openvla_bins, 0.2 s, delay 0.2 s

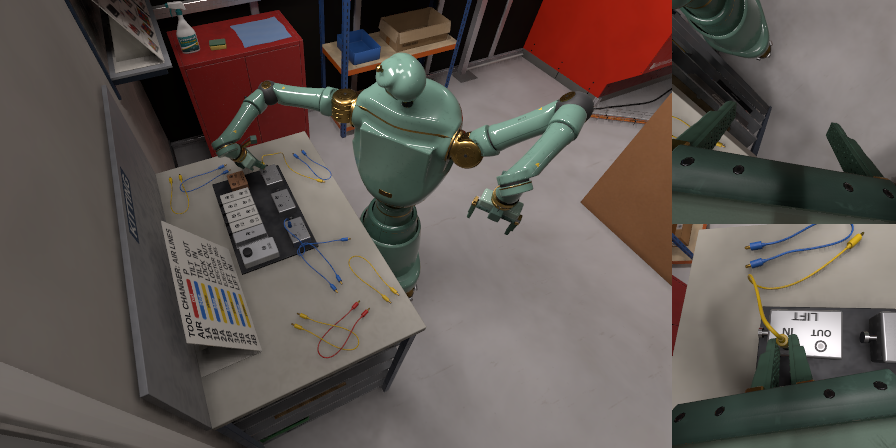R -315 -248 1529, 47 19 86, 63 62 -48, 12. L 474 -6 1131, 4 49 87, 86 43 -28, 110. Base. Camera 2020, 0 -60 -80

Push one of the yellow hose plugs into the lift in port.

128 130 131 128 128 128 0 128 128 128 128 128 128 255 128 128 128
